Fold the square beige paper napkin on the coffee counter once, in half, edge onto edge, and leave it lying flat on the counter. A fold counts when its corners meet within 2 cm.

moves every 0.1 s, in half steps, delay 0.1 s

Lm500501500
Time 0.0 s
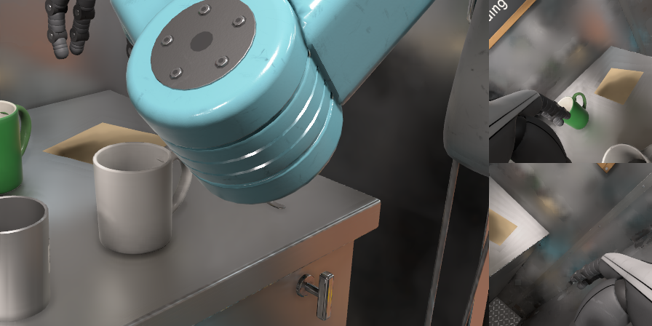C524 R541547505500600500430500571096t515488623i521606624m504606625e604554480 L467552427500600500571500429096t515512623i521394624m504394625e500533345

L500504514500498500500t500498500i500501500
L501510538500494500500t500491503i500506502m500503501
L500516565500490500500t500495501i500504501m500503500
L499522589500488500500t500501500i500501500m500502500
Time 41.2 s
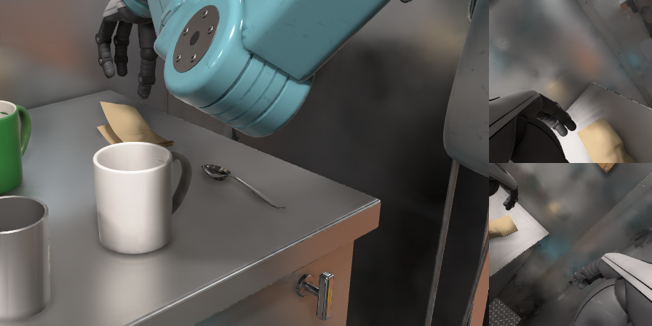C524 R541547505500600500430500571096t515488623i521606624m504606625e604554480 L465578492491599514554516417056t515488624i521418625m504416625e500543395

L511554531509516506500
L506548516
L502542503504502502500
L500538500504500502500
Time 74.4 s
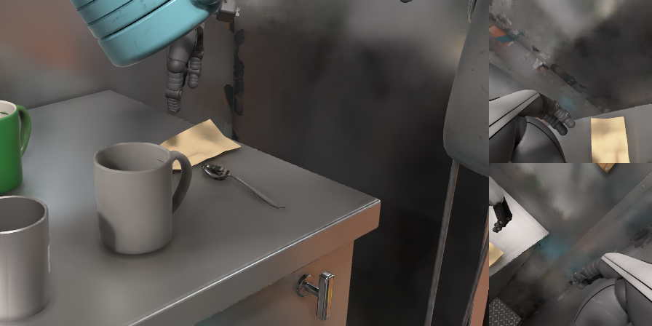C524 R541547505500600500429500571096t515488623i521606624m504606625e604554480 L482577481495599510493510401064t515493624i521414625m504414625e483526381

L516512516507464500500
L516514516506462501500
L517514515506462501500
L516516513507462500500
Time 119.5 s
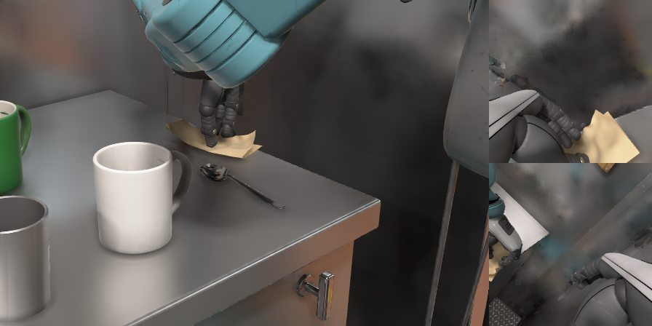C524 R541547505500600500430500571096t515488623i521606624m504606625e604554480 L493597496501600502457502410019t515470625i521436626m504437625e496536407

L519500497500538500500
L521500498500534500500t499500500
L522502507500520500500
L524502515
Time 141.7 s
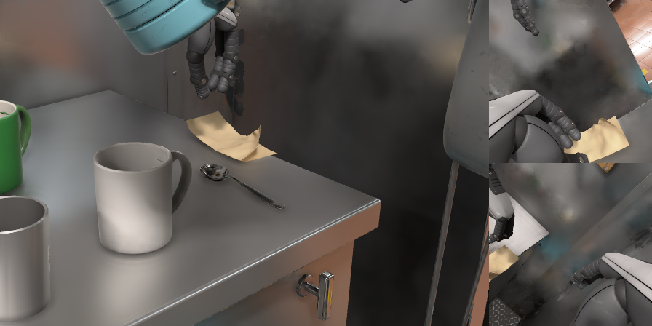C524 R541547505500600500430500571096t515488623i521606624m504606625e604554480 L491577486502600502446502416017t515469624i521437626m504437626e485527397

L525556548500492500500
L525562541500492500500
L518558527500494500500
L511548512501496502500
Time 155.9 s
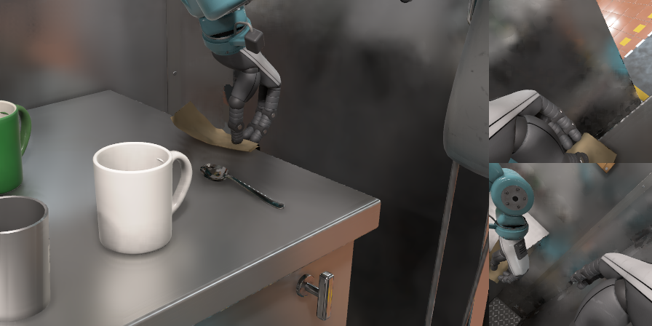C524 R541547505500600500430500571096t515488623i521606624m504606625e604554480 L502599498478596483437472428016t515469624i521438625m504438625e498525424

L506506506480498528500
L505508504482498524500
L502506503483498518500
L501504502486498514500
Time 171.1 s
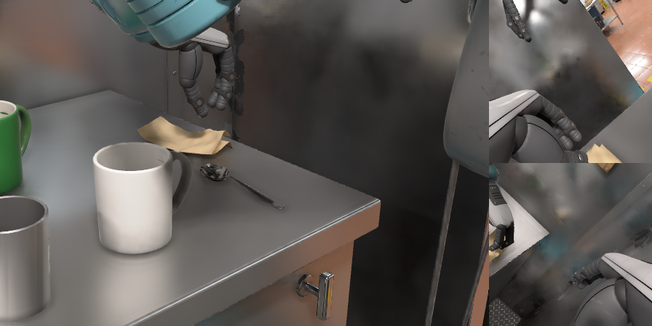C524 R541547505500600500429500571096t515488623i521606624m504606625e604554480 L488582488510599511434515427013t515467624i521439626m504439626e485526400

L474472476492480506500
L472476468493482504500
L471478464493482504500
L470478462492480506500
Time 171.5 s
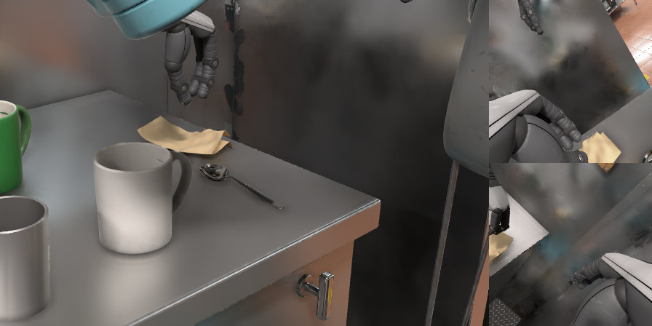C524 R541547505500600500429500571096t515488623i521606624m504606625e604554480 L482577481505600506444508417013t515467624i521439626m504439626e481523391

L463480452492474506500
L458482444493470504500
L471490460494478502500
hold
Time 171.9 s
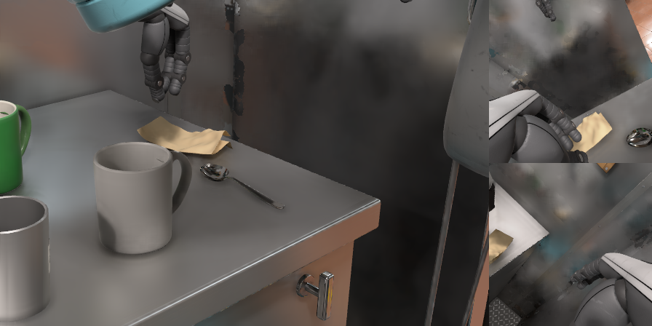C524 R541547505500600500430500571096t515488623i521606624m504606625e604554480 L475573471501600502460502408013t515467624i521439626m504439626e479519381

hold
hold
L504500502504492502500t500502500i500498500m500498500
L507500507508482502500t500508500i500492500m500492500e498498482
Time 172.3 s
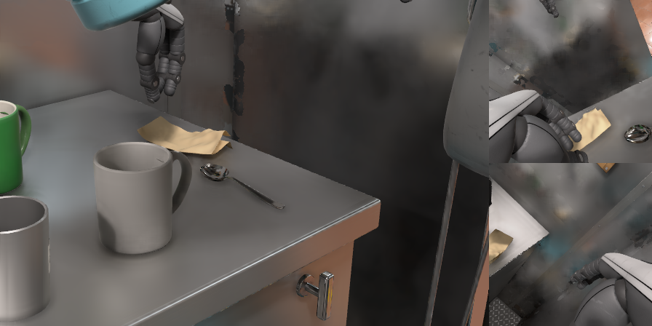C524 R541547505500600500429500571096t515488623i521606624m504606625e604554480 L475573471500600502463502407013t515467624i521439626m504439626e479519380

L513500513511472502500t500513500i500487500m500487500
L516500516512466504500t500517500i500484500m500485500
L517502518512464504500t500518500i500483500m500483500
L517502518513464506500t500517500i500484500m500484500
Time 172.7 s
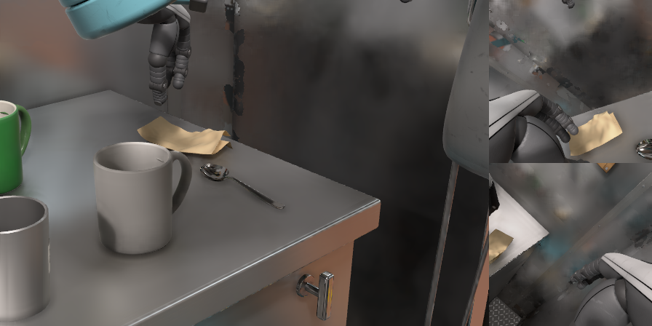C524 R541547505500600500430500571096t515488623i521606624m504606625e603554480 L478574475496599510485509402048t515485625i521421626m504422626e479520376

L518502519515464504500
L519502518514464503500
L518502519514464503500
L517504518513464506500
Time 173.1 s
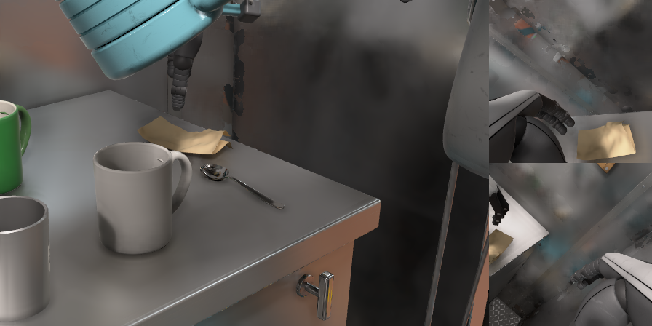C524 R541547505500600500429500571096t515488623i521606624m504606625e603554480 L481574479490598518510519402069t515496625i521411626m504411626e484528374

L517506518513464506500
L517508518515464504500
L515508519515464504500
L515510519513462506500
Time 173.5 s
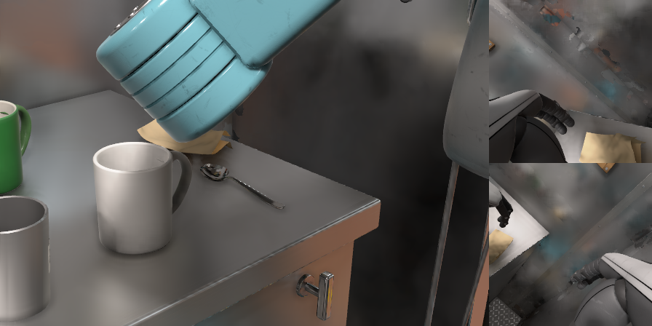C524 R541547505500600500430500571096t515488623i521606624m504606625e603554480 L485575483482595524534529411070t515496625i521411626m504411626e493539377

L518510519513462506500
L518512519513464506500
L518512519513464506500
L518514519513464506500
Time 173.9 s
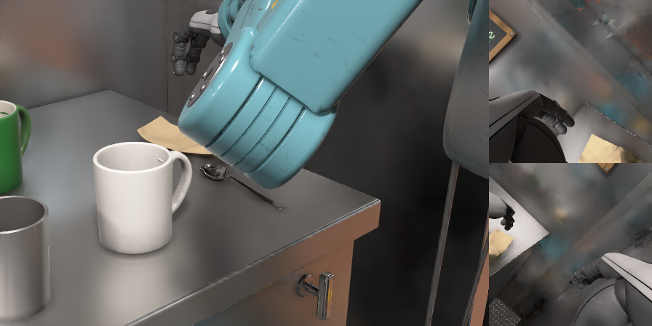C524 R541547505500600500430500571096t515488623i521606624m504606625e603554480 L488577487472592527556538426070t515496625i521411626m504411626e507550383

L518514519513464506500
L518514519512464507500
L516512516511468505500
L512512514509474503500
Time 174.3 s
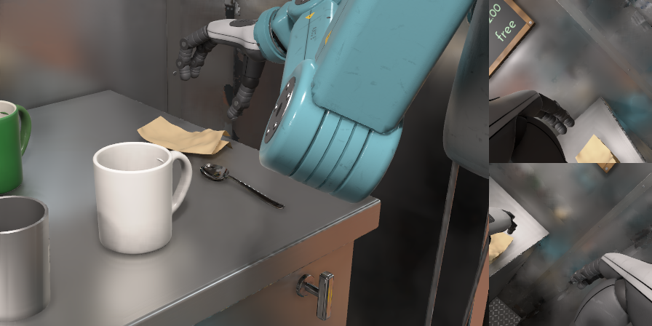C524 R541547505500600500430500571096t515488623i521606624m504606625e603554480 L491580491462589527571546446070t515496625i521411626m504411626e521556392

L504522509
L497532507501496502500
L493532504e498496504
L495524503e495496503
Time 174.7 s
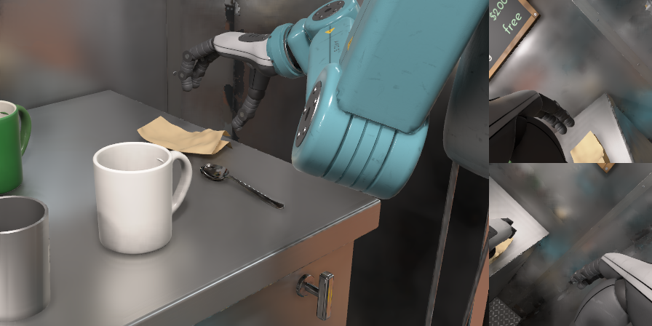C524 R541547505500600500429500571096t515488623i521606624m504606625e604554480 L491586493460588526573548452070t515496625i521411626m504411626e524556394

L496514501
L500506500
hold
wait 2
L497504502
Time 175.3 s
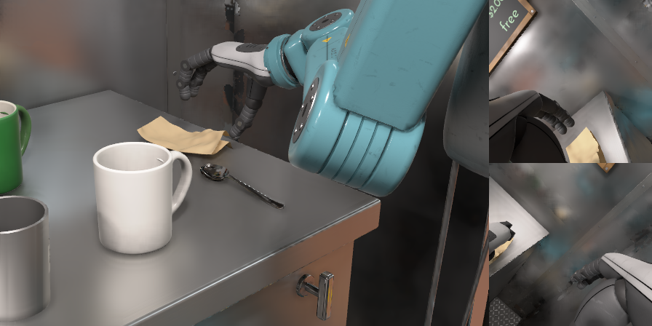C524 R541547505500600500430500571096t515488623i521606624m504606625e604554480 L491587493460588526573548452070t515496625i521411626m504411626e523556395

L493508507
L491510508
L492510506
L494510502
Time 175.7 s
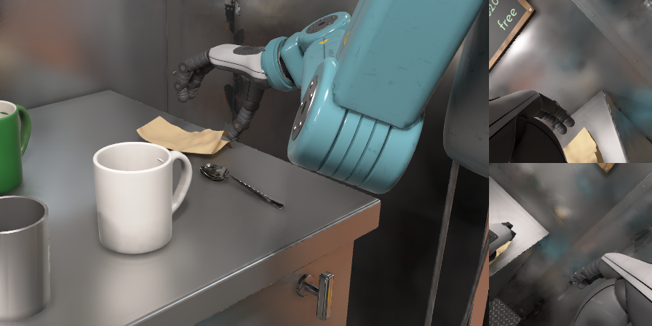C524 R541547505500600500430500571096t515488623i521606624m504606625e604554480 L489589494460588526573548452070t515496625i521411626m504411626e523556396

L497512502
L498512501
L499510503
L500508500
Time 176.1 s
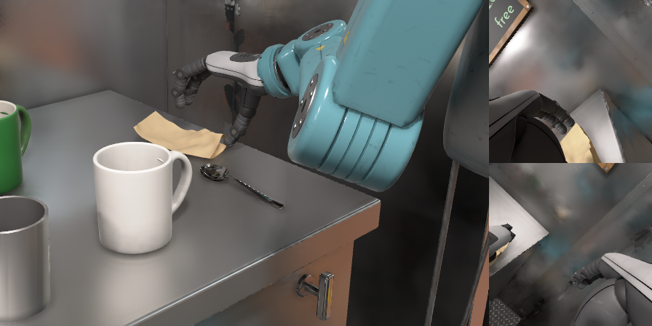C524 R541547505500600500430500571096t515488623i521606624m504606625e604554480 L489591495460588526573548452070t515496625i521411626m504411626e524556396

L500504500
L500502500
hold
hold
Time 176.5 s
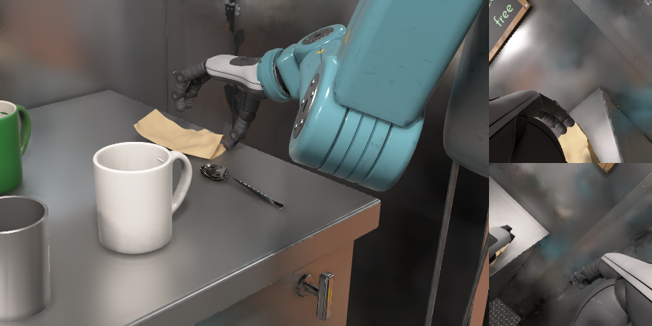C524 R541547505500600500430500571096t515488623i521606624m504606625e604554480 L489592495460588526573548452070t515496625i521411626m504411626e524556396

L500496500
L502492499
L507490496
L510486493
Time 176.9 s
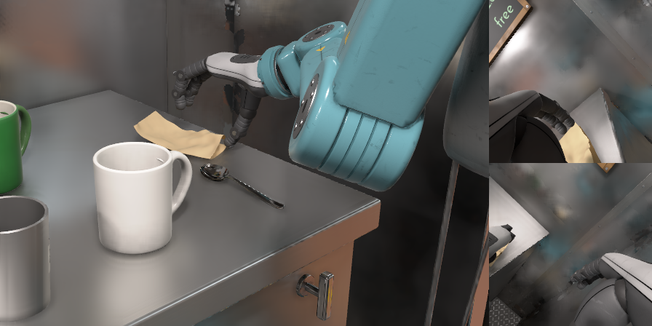C524 R541547505500600500430500571096t515488623i521606624m504606625e604554480 L489591494460588526573548452070t515496625i521411626m504411626e524556396

L516478487
L518468483499500498500
L509454477493500490500
L492442474488502482500e471492488
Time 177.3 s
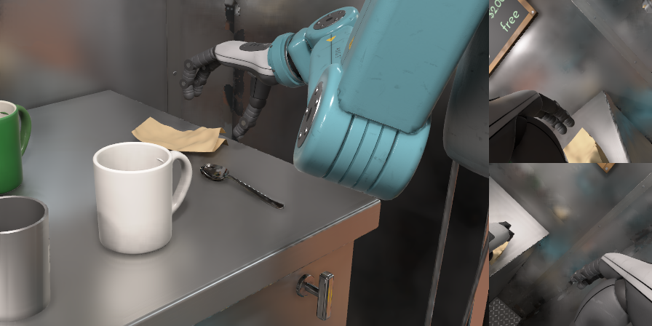C524 R541547505500600500429500571096t515488623i521606624m504606625e604554480 L492584491462589525575545451070t515496625i521411626m504411626e524556393

L461440463483506475500
L435448452482510473500
L427462448479510473500
L431476450481510474500
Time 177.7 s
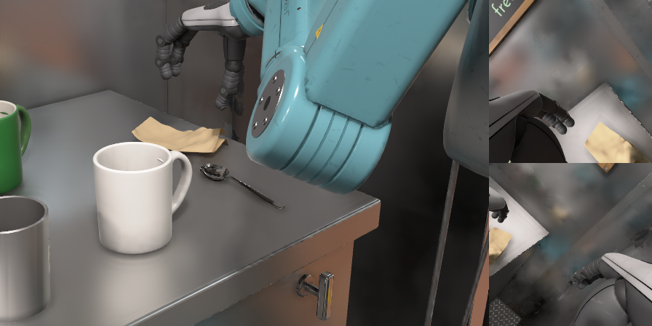C524 R541547505500600500429500571096t515488623i521606624m504606625e604554480 L482574481481597514578524442070t515496625i521411626m504411626e512552389

L443486461483508478500
L457494471486504483500
L477498484493502490500
hold
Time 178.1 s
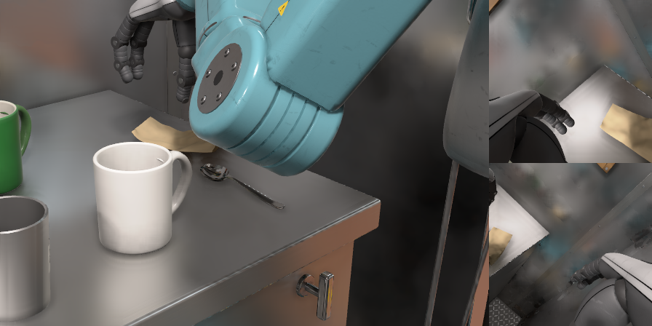C524 R541547505500600500429500571096t515488623i521606624m504606625e604554480 L473572474493600506577509437070t515496625i521411626m504411626e504548387

hold
hold
Lt501494500i500506500
Lt501490501i501506501
Li502504501
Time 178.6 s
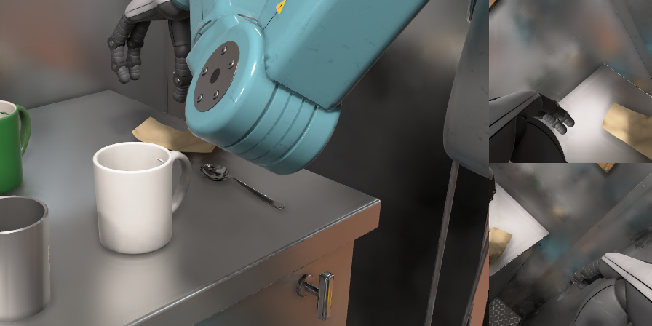C524 R541547505500600500429500571096t515488623i521606624m504606625e604554480 L473572474494600506577509437065t515493625i521414626m504411626e504548386

Lt501491501i501503501
Lt501491500i500505500
Lt501491500i500505500
Lt501491500i500505500
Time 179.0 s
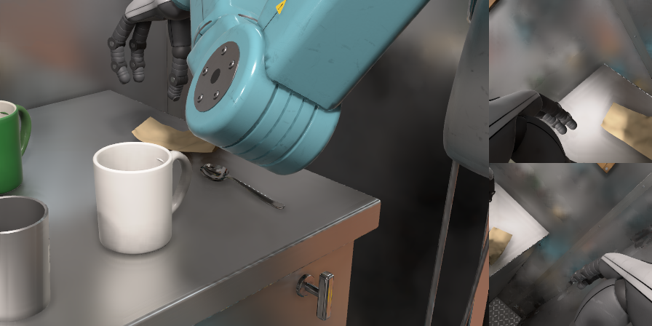C524 R541547505500600500429500571096t515488623i521606624m504606625e604554480 L473572474493600506577509437051t517482626i522419627m504411626e504548386

Lt501491499i500504500
Lt501492499i500504500
Li500504500
Lt501496499i500504500
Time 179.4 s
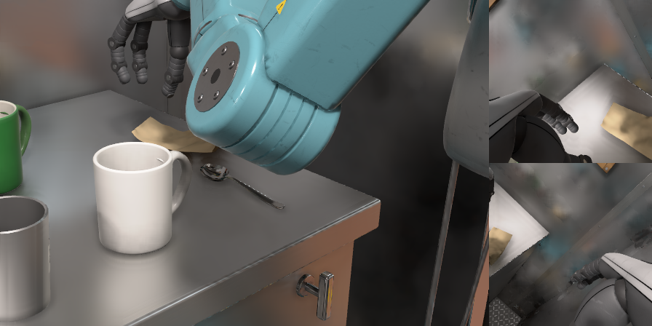C524 R541547505500600500429500571096t515488623i521606624m504606625e604554480 L473572474493600506577509437039t518472625i522424627m504411626e504548386

Li499504500
L501500502498502501500i499504500
L509502506499508503500i500504500
L516502513499516506500i500505499
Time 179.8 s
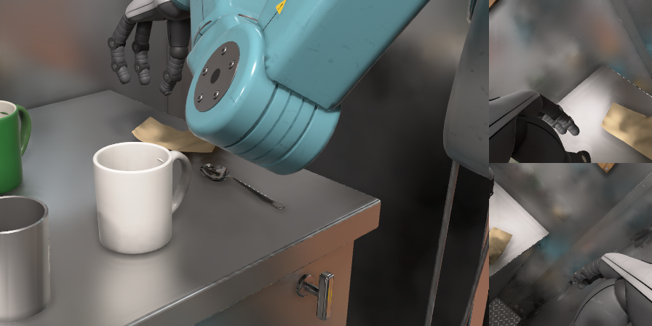C524 R541547505500600500429500571096t515488623i521606624m504606625e604554480 L473572475493600505577509436033t518468624i521430627m504411626e504548387

L525504519501524509500i500505499
L530504523501530512500i500505499e491496494
L536508524501532512500
L534508526501532512500i500503500
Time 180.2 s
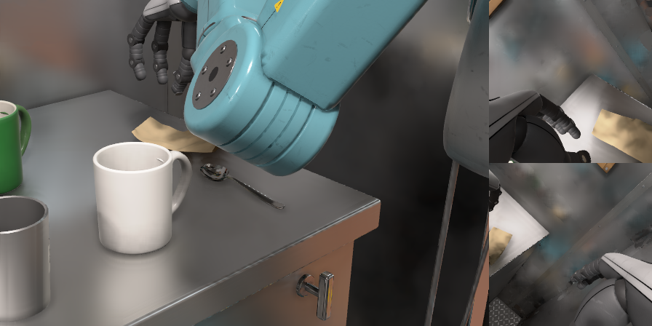C524 R541547505500600500430500571096t515488623i521606624m504606625e603554480 L479573479487599507563514423030t519468624i522435626m504411626e503547386

L533510524501534512500i499503500
L533512524501534512500
L533514524501532512500
L534516526501532512500
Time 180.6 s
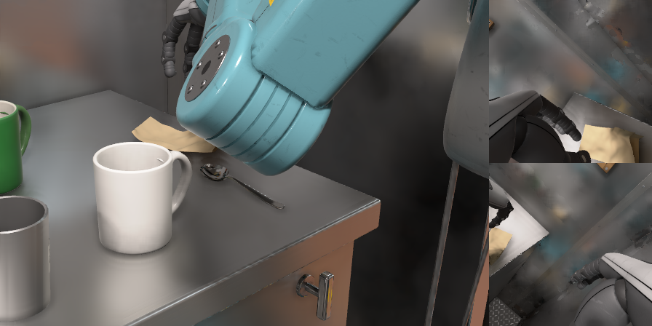C524 R541547505500600500430500571096t515488623i521606624m504606625e603554480 L486575484481597511541518411028t519468624i521439626m504411626e502547385

L534520526499532513500
L533522524498532511500
L533524524499534510500
L531526525501534512500
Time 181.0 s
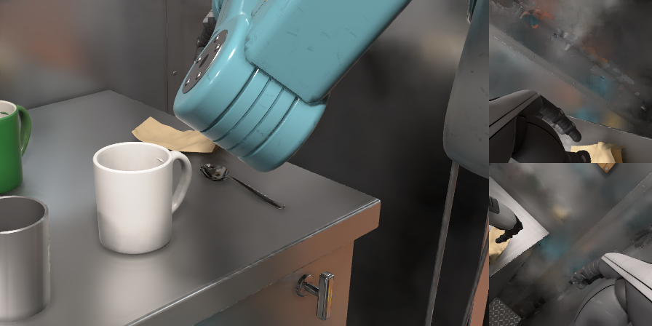C524 R541547505500600500430500571096t515488623i521606624m504606625e603554480 L492580489475596515517520404028t519468624i521439626m504411626e501546387

L529524522502530511500
L527524518501526509500
L513530513
L500536507500506500500
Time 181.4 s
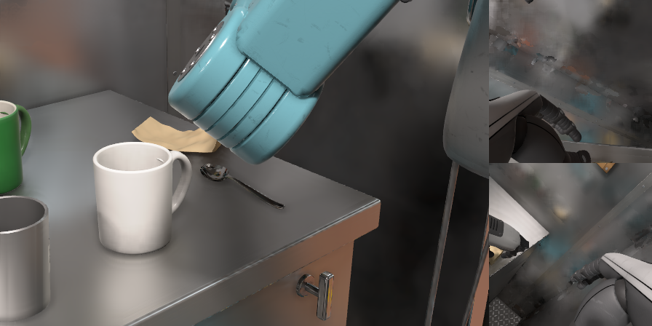C524 R541547505500600500429500571096t515488623i521606624m504606625e603554480 L498585494472594521496521402028t519468624i521439626m504411626e501546389

L494534502500502500500
L494526502
L496516501
hold
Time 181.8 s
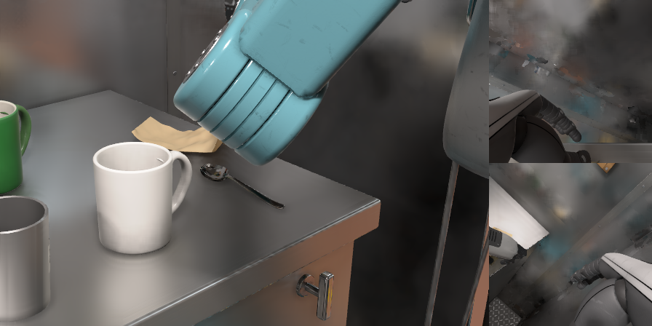C524 R541547505500600500430500571096t515488623i521606624m504606625e603554480 L497591495472594522494521402028t519468624i521439626m504411626e502546389

L500500500
hold
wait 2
L494504499
L490508499
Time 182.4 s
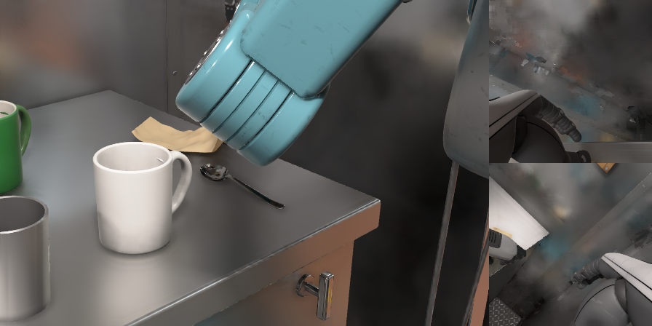C524 R541547505500600500429500571096t515488623i521606624m504606625e603554480 L497592495472594522494521402028t519468624i521439626m504411626e502546389

L488510501
L491510501
L494512502497500499500
L497512502496500501500
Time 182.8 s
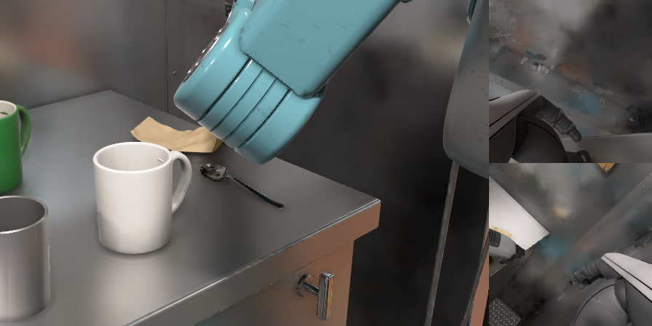C524 R541547505500600500430500571096t515488623i521606624m504606625e603554480 L495594495472594521495520402028t519468624i521439626m504411626e502546390

L498512504496500501500
L499512503496500501500
L501510502
L500506500
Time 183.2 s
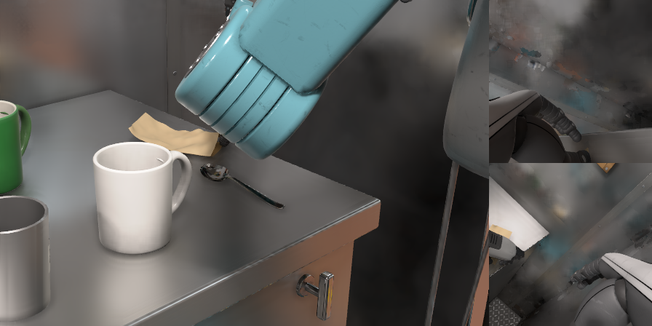C524 R541547505500600500430500571096t515488623i521606624m504606625e603554480 L494596495472594518494517402028t519468624i521439626m504411626e502546391

hold
Lt499500501
Lt499499501
Lt498499501
Lt498499500
Lt498502500
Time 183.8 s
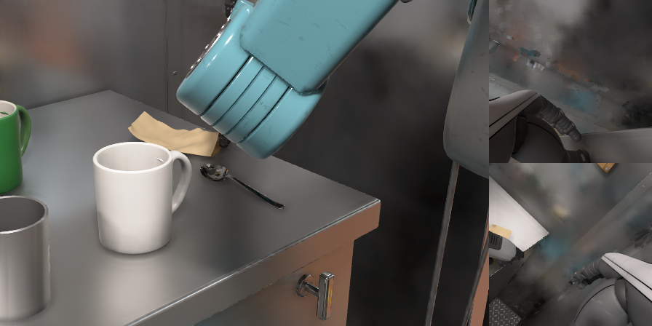C524 R541547505500600500429500571096t515488623i521606624m504606625e603554480 L494597495472594518495517402026t517467625i521439626m504411626e502546391

L500500500t498504500
L500492500
L500486500t499504500
L500482500t502501500
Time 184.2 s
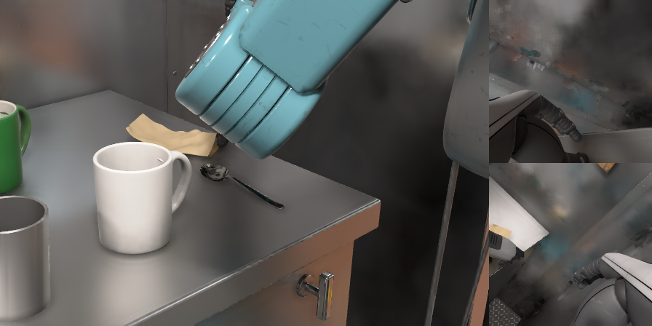C524 R541547505500600500430500571096t515488623i521606624m504606625e603554480 L494595495472594518495517402030t515470625i521439626m504411626e502546391

L500484500t503499500
L501488502
L501492502
Lt501499500
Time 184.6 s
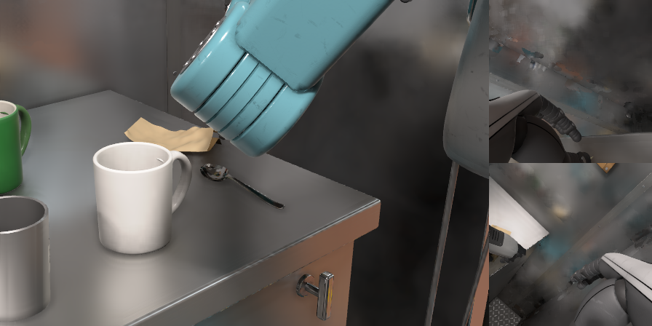C524 R541547505500600500429500571096t515488623i521606624m504606625e603554480 L495593495472594518495517402030t518470625i521439626m504411626e501545391

L498498501
hold
hold
L503502501500500514500
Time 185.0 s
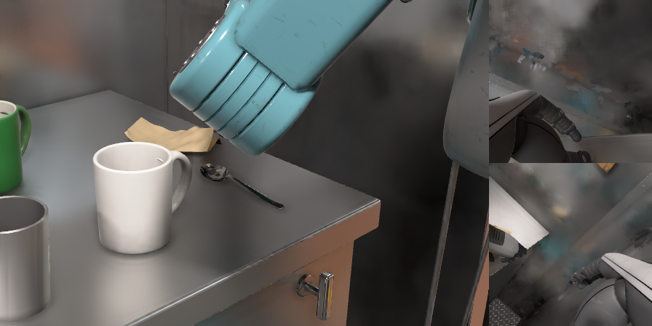C524 R541547505500600500429500571096t515488623i521606624m504606625e603554480 L494592496472594518495517402029t518469625i521439626m504411626e501545391

L504502499502498528500
L507502500502500535500
L506502501502500535500
L504502502501500533500
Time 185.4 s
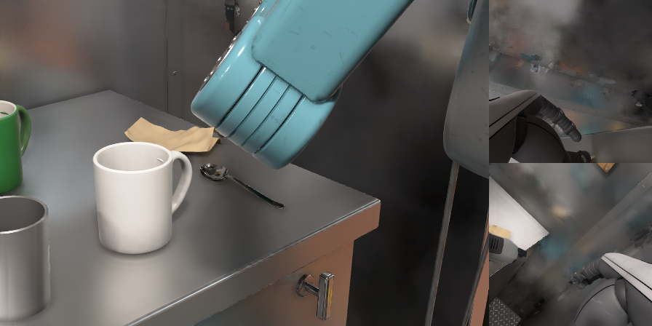C524 R541547505500600500430500571096t515488623i521606624m504606625e603554480 L495592496452585519491517402029t518469625i521439626m504411626e506549391

L499502503500500529500
L498502501502500521500
L497502499502500513500
L498502501
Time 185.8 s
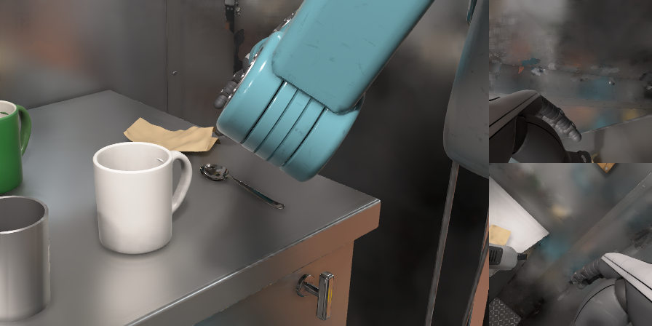C524 R541547505500600500430500571096t515488623i521606624m504606625e603554480 L494592496438576520488516402029t518469625i521439626m504411626e510551391

hold
hold
hold
L499502498
L497506499
